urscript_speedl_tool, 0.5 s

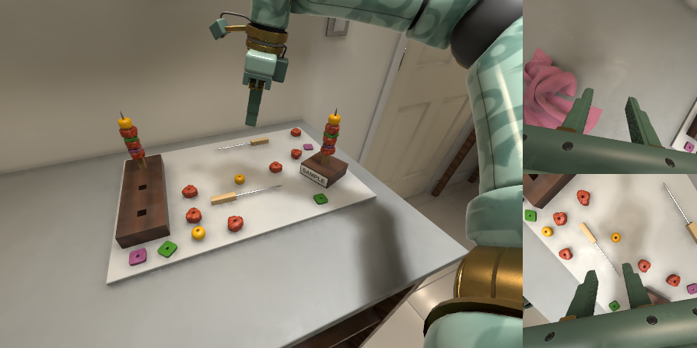R -18 190 431, -19 98 1, 8 0 100, 34. L -548 151 96, -29 90 32, 74 -1 67, 44. Base. Head -37 39. Camera 401, 0 62 78, 100 0 0

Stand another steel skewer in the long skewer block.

speedl(in_tool([0.010, -0.015, 0.036, -0.08, -0.20, 0.70]), a=5) # right
rq_move(177) # right
speedl(in_tool([0.000, 0.000, 0.000, 0.00, 0.00, 0.00]), a=5) # left
rq_move(154) # left
set_base([0.000, 0.000, 0.000])
set_head([0.00, 0.00])
